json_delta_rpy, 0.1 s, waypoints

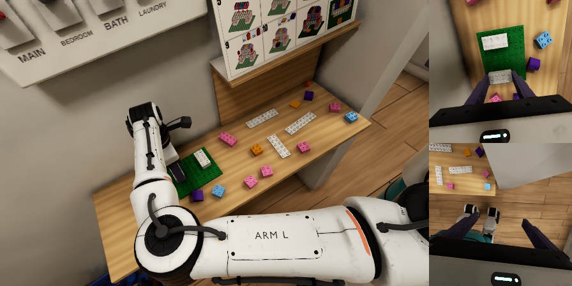R 299 -197 282, 0 0 -100, 0 -100 0, 128. L 466 519 39, 0 0 -100, -99 -13 0, 63. Base. Camera 81 463 652, 56 -13 -82, -39 -91 -13

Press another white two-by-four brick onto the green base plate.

{"right": {"position": {"x": 0.0, "y": 0.1, "z": 0.0}, "rotation": {"roll": 0.3, "pitch": 0.1, "yaw": 0.0}}, "left": {"position": {"x": -0.9, "y": 2.1, "z": -6.0}, "grip": 0.41}, "base": {"forward": -0.2, "left": 0.0, "turn_left": 0.0}}
